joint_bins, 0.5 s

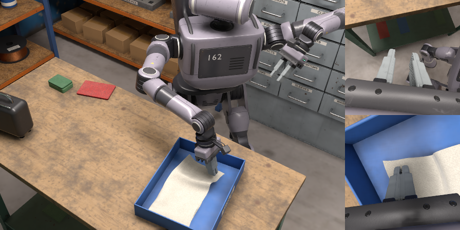R joints 100 23 -100 58 -77 73 -8, 620 -162 36, 21 18 -96, 68 -74 1, 3. L joints 151 65 -120 128 133 -58 166, 334 155 199, 22 -60 -77, -94 -34 -1, 29. Torso joints 263. Camera 1512 -472 1146, -73 13 -67, 17 99 1

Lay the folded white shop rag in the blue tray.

134 122 139 113 138 146 84 43 128 128 128 128 128 128 128 79 128
